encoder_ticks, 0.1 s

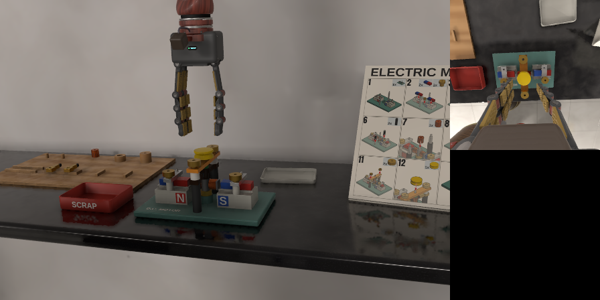R joints 51 26 29 81 0 45 -35, 429 -484 181, -1 1 -100, -28 -96 -1, 56. Torso joints 397. Camera -516 -565 376, 97 4 -26, 3 -100 -5
2624,2339,2378,2966,2049,2562,1653,56,397

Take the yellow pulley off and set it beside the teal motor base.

2621,2342,2378,2963,2047,2559,1660,56,397
